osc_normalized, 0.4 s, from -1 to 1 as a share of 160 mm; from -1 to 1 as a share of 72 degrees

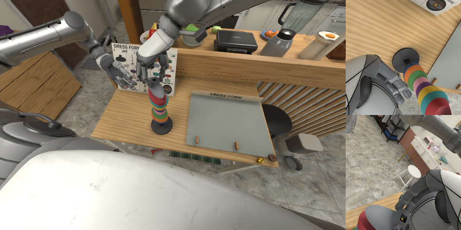R 406 183 365, 1 4 -100, -68 74 2, 27, tips 15 30 136, 26 72 137, 7 75 138, -11 43 72. L 432 315 300, -35 -93 -10, -7 -8 99, 27, tips 14 -24 135, 25 -68 137, 7 -66 137, -11 -43 72. Base. Camera 120 25 655, 49 16 -86, 31 -95 0

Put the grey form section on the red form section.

[-0.005, -0.001, -0.027, -0.001, 0.001, 0.012, 0.76, 0.000, 0.000, 0.000, 0.000, 0.000, 0.000, 0.000, 0.000, 0.000, 0.000, 0.000, 0.000, 0.000, 0.000, 0.000, 0.000, 0.000, 0.000, 0.48, 0.000, 0.000, 0.000, 0.000, 0.000, 0.000, 0.000, 0.000, 0.000, 0.000, 0.000, 0.000, 0.000, 0.000, 0.000]
